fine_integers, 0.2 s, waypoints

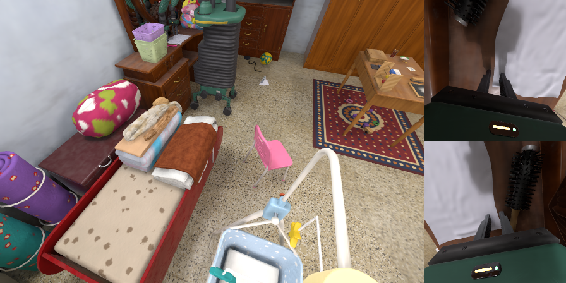R 557 -183 791, 0 0 -100, 99 -12 0, 24. L 581 30 790, -1 0 -100, -99 12 1, 24. Base. Camera -514 2032 1579, 17 -63 -76, -96 -26 1
55655,-18255,79114,-23495,-20821,-20,2389,58128,2973,78997,20845,-23477,-107,2380,0,0,0

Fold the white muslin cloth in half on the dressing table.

55444,-18258,79044,-23485,-20812,-16,2089,57922,2966,78935,20863,-23497,2,2080,0,-6,0
